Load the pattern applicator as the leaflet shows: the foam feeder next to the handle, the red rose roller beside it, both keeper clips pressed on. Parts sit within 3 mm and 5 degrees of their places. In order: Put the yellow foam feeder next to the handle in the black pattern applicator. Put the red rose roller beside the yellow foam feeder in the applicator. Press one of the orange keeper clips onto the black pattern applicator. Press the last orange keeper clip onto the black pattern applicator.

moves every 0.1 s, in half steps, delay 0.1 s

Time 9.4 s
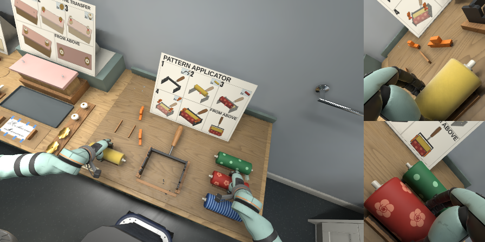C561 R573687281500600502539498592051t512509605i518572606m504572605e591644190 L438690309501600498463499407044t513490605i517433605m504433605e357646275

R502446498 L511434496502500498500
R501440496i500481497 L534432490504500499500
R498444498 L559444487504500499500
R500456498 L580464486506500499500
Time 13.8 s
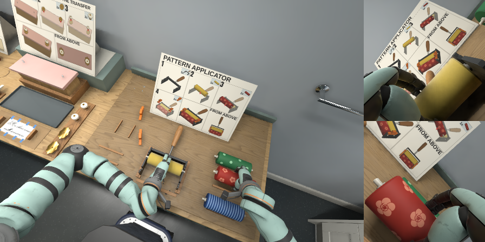C561 R573672282500600502539498592050t514508605i518571605m503571605e594635192 L501690299514587546466548419044t513490604i518434605m503433605e423658295

L496502499
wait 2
Lt501486498i499510499m501506499
Rt501527495 L496496499t501500500i500500501m500501500
Lt500501500i500499500m500499500e503490505
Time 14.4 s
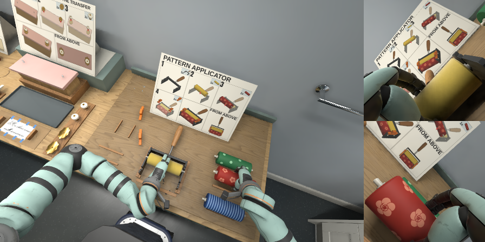C561 R573672282500600502539498592050t514508605i518571605m503571605e594635192 L501690299516587546467548419045t513490604i518433605m504433605e422658295

Lt500501500i500499500m500499500
Lt500501500i500498500m500498500
Lt500502500i500497500m500497500
Lt499506500i500494500m500494500
Lt499504500i500496500m500496500
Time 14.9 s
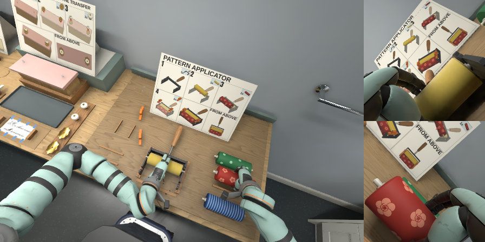C561 R573672282500600502539498592050t514508605i518570605m503571605e594635192 L501690299516588546467548419050t513493604i518430606m504430605e422657296

L498496498t500501500
L497486493t500499500
R494494499t500527495 L496474491500502500500i499500500
R473494501502500500500 L493460493500504502500t500499500
